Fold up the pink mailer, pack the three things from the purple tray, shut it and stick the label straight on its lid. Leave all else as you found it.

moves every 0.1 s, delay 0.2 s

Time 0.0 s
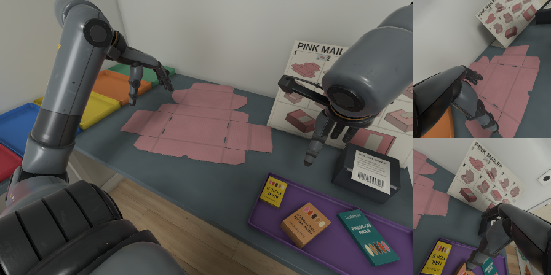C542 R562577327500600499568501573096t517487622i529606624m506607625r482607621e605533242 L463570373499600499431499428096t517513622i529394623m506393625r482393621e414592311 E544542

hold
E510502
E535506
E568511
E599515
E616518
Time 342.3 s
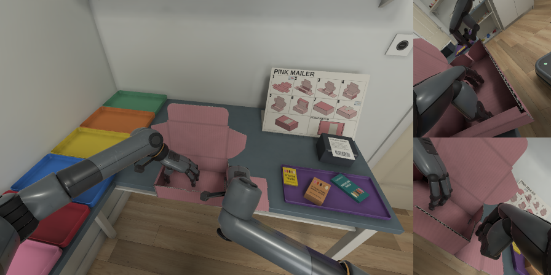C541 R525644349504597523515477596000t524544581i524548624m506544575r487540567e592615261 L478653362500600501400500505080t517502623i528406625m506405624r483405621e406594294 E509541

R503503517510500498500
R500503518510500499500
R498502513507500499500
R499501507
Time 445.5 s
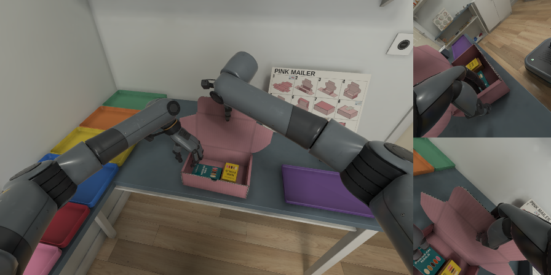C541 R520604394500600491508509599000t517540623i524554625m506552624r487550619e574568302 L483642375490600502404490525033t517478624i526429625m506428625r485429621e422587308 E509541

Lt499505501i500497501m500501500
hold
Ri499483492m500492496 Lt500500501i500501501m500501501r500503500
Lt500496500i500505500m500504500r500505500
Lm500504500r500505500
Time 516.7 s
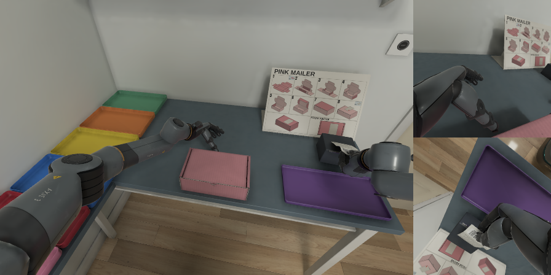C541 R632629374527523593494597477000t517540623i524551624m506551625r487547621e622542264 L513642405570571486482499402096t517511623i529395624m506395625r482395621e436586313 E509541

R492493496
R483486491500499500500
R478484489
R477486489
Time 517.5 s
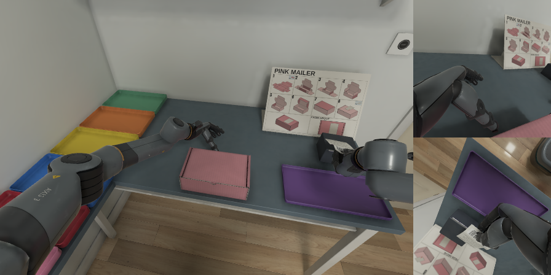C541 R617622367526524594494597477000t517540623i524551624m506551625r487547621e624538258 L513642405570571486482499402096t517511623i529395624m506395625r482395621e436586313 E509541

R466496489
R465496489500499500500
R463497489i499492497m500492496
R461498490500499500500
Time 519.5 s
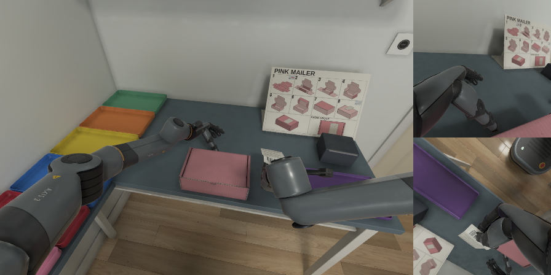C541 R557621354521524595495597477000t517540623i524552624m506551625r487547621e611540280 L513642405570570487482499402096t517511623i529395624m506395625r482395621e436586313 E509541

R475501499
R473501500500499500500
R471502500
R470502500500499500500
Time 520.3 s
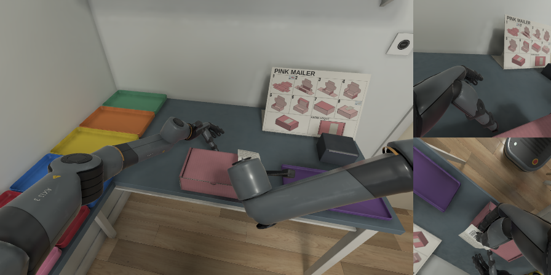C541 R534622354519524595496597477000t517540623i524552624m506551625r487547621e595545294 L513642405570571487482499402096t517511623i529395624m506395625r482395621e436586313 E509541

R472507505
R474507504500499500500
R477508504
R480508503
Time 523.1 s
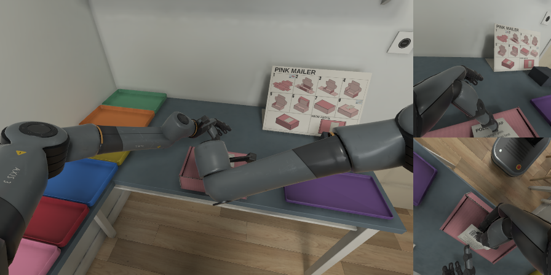C541 R516626359517539591493592462000t517540623i524552624m506551625r487547621e581547301 L519629394570571487482500402096t517511623i529395624m506395625r482395621e424568315 E509541

R500500498
R499499496
R499500496
R499500497
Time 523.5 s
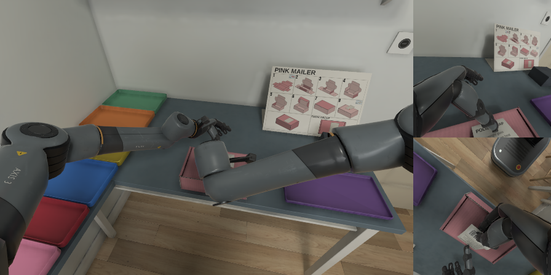C541 R516626358517539591494592462000t517540623i524552624m506551625r487547621e581547301 L519629393570571487482499402096t517511623i529395624m506395625r482395621e424568315 E509541

R499501497
R500502498
R500503499
R500502499
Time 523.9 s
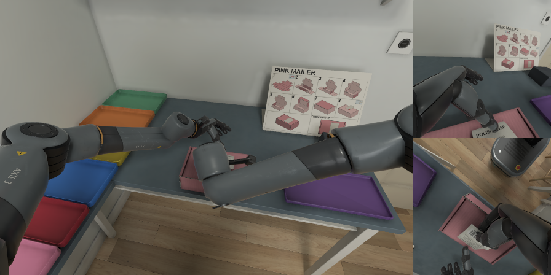C541 R516627357517539591494592462000t517540623i524552624m506551625r487547621e581547301 L519629393570571487482499402096t517511623i529395624m506395625r482395621e424568315 E509541

hold
hold
hold
R500501500499500500500 L500502499
R500502499498500501500 L500504498
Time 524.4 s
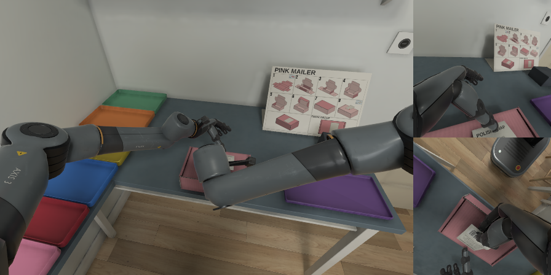C541 R516627357517539591494592462000t517540623i524552624m506551625r487547621e581548301 L519629393570571487482499402096t517511623i529395624m506395625r482395621e424568315 E509541

R500503499497500501500 L501505498
R500503499497500501500 L501505499
R500503499497500501500 L500505499
R500502499497500500500 L499505498
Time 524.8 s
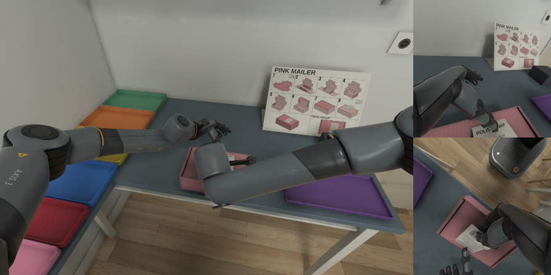C541 R516629357516542589492591458000t517540623i524552624m506551625r487547621e581548301 L519631393570571486482499402096t517511623i529395624m506395625r482395621e424569315 E509541

R500501500498500500500 L499505498e500501500
R500500500 L499505499
L500504499
L500504500
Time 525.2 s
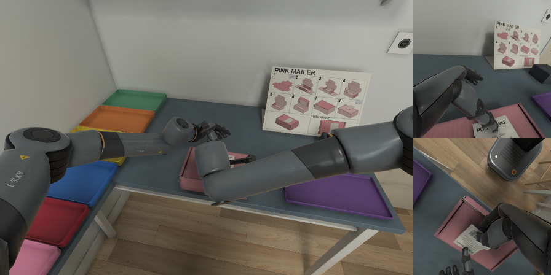C541 R516630357516545588492589456000t517540623i524552624m506551625r487547621e581548301 L519633392570570486482499402096t517511623i529395624m506395625r482395621e424571314 E509541

L501502500
L500502500
hold
L500501500
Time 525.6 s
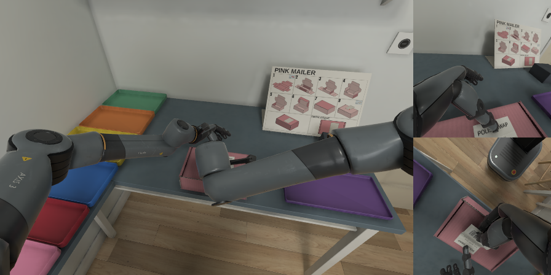C541 R516630357516545588492589456000t517540623i524552624m506551625r487547621e582548301 L519635392570570486482499402096t518511622i529395624m506395625r482395621e424572314 E509541

hold
hold
Rt499493500i500499500m500499500 Lt498499500
Rt499494500i500499500m500499500
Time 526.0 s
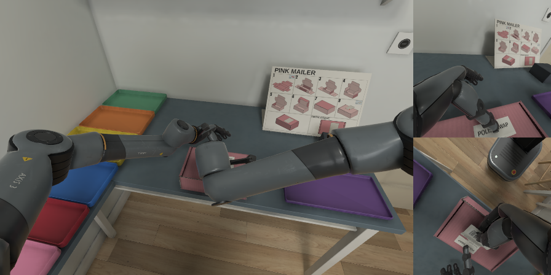C541 R516630357516545588492589456000t517540623i524552624m506551625r487547621e581548301 L519635392570570486482499402096t518512622i529395624m506395625r482395621e424572314 E509541

Rt499494499i500500499m500500499
Rt499493500m500501500
Rt498490500i500501500
Rt498488501
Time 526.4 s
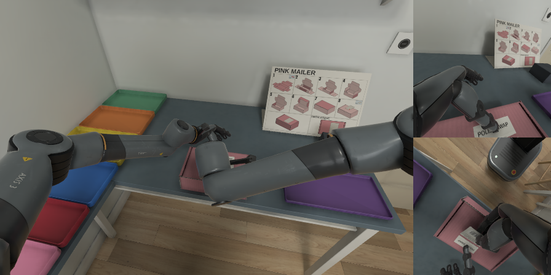C541 R516630357516545588492589456002t516533622i524551624m506551625r487547621e581548301 L519635392570571486482499402096t517512622i529395624m506395625r482395621e424572314 E509541

Rt498490500
Rt499494500 Lt498498500
hold
hold
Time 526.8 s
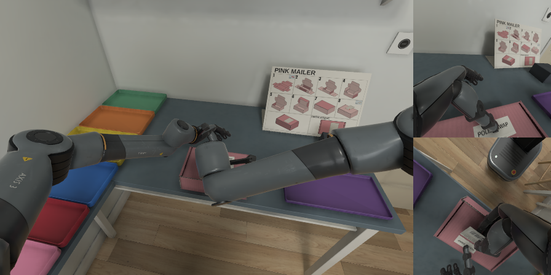C541 R516630357516545588492589456014t514521623i524552624m506551625r487547621e581548301 L519635392570571486482499402096t517512622i529395624m506395625r482395621e424572314 E509541

hold
hold
Lt499497500
hold
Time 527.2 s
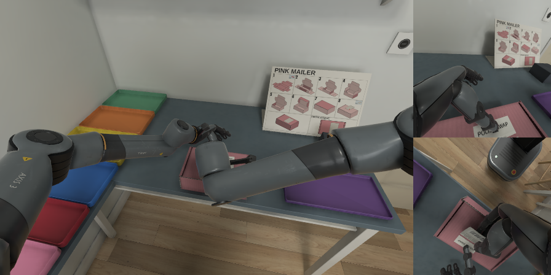C541 R516630357516545588492589456015t514520623i524552624m506551625r487547621e582548301 L519635392570570486482499402096t517512622i529395624m506395625r482395621e424572315 E509541

R500500498
R499500495 Lt498496501
R498500493 Lt498495501
R498499490i500499500
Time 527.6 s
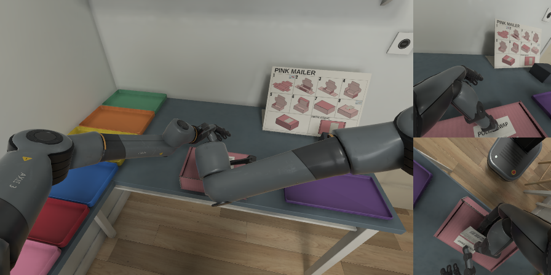C541 R516630356516545588492589456016t514520623i524552624m506552626r487547621e582548301 L519635392570570486482499402096t517510622i529395624m506395625r482395621e425571314 E509541

R497499488
R497499487m500498499
R497499485t500501500 Lt498496501
R497499484
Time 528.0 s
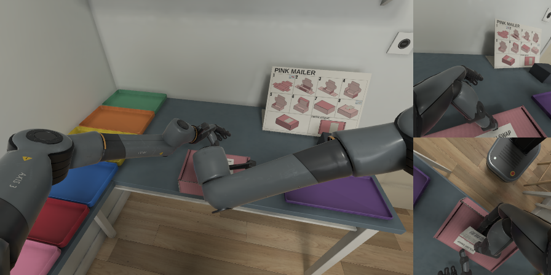C541 R515630351516545588492589456016t514520623i524552624m506552625r487547621e582548301 L519635392570570486482499402096t517509622i529395624m506395625r482395621e424571315 E509541

R497498484
R497498486
R498499492
hold
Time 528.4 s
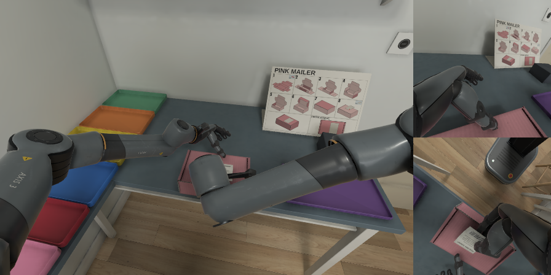C541 R513629344516545588492589456014t514521623i524552624m506551625r487547621e582548301 L519635392570570486482499402096t517508622i529395624m506395625r482395621e424571315 E509541

R500500500
hold
hold
hold
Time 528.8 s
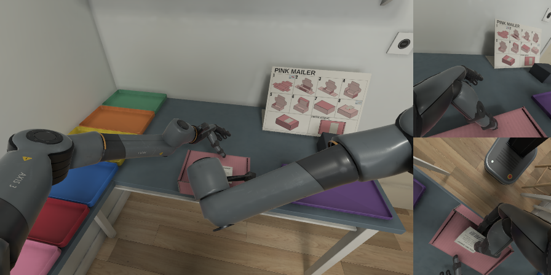C541 R513629343516545588492589456014t514521623i524552624m506551625r487547621e582548301 L519635392570570486482499402096t517508622i529395624m506395625r482395621e425571315 E509541

hold
hold
hold
hold
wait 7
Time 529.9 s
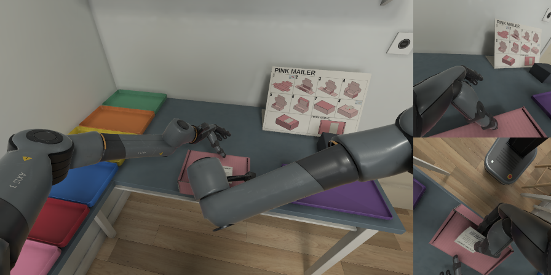C541 R513629343516545588492589456014t514521623i524552624m506551625r487547621e582548301 L519635392570570486482499402096t517508622i529395624m506395625r482395621e424571315 E509541

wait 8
Lt498498500
hold
hold
hold
Lt498498500
hold
hold
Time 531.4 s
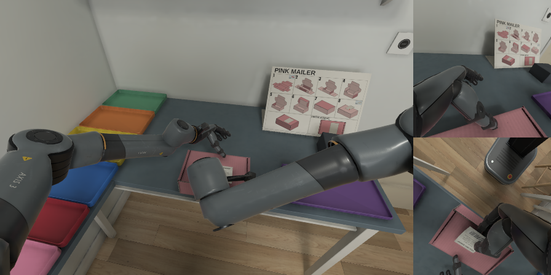C541 R513629343516545588492589456014t514521623i524552624m506551625r487547621e582548301 L519635392570570486482499402096t517508622i529395624m506395625r482395621e425571315 E509541

hold
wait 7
R500500501 L500498500e499495501
R501500502499500500500 L500494499e497491501
R501500504498500500500 L500491498t499500500e496491500
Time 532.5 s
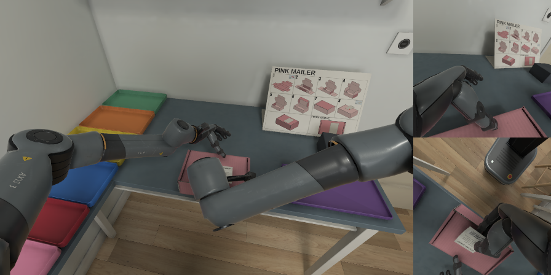C541 R513629343516545588492589456014t514521623i524552624m506551625r487547621e582548301 L519635392570570486482499402096t517508622i529395624m506395625r482395621e424570315 E509541

R501500505497500501500 L499491496t501503500e495491500
R501501507495500501500 L498492495t501504500
R501501508494500501500 L498494495
R501501509495500501500 L498496495t501502500
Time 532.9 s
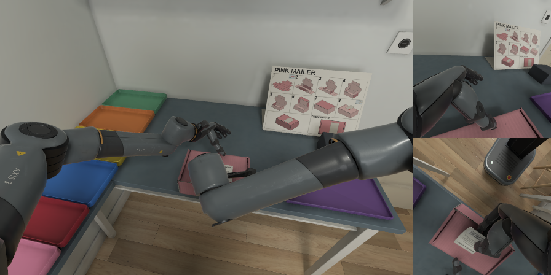C541 R514628345516548586492588452014t514521623i524552624m506551625r487547621e583547301 L518631391570571487482499402096t516509622i529395624m506395625r482395621e422566315 E509541

R502502508495500501500e499497500 L498500495
R501502507495500501500 L499500497
R501501507495500501500 L499500498
R501501505496500501500 L500500499
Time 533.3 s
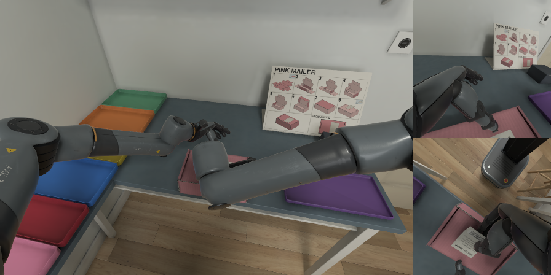C541 R514629349515555582490583445014t514521623i524552624m506551625r487547621e582546301 L517629389570571487482499402096t517511622i529395624m506395625r482395621e420565314 E509541

R502500504
R501500502499500500500
hold
hold
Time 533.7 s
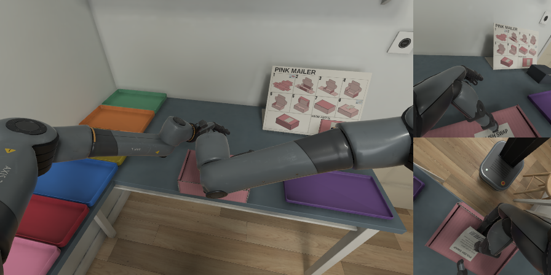C541 R515630351515559579490581442014t514521623i524552624m506551625r487547621e582547301 L517629389570571487482499402096t517511622i529395624m506395625r482395621e420565314 E509541

hold
R500500501499500500500 L500501499
R500500502499499500500 L500502498
R500501503498499501500 L500503498
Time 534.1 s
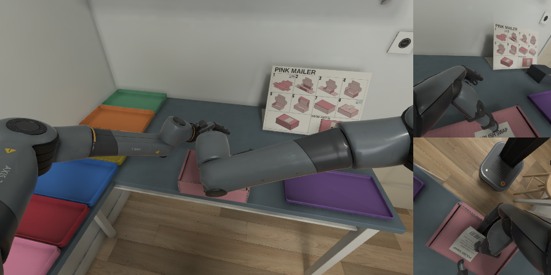C541 R515630351515560579490580441014t514521623i524552624m506551625r487547621e582547301 L517630389570571486482499402096t517511622i529395624m506395625r482395621e420565314 E509541

R500502503 L500504498
R500501503498500500500 L500505498
R499501503498500500500 L500505498
L499503499
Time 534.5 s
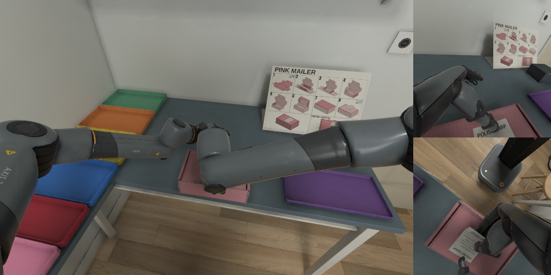C541 R515631352513562577490578438014t514521623i524552624m506551625r487547621e582547301 L517631388570571486482499402096t517511622i529395624m506395625r482395621e420566314 E509541

R499501501499500500500 L499502499
hold
hold
hold
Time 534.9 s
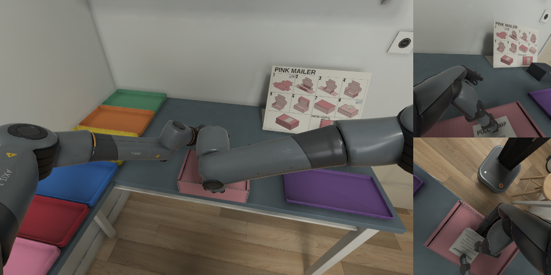C541 R514631353514564576490577437014t514521623i524552624m506551625r487547621e581547301 L517633387570571486482499402096t517511622i529395624m506395625r482395621e420567313 E509541

R500498501
R500497501
R501497502
R501497503
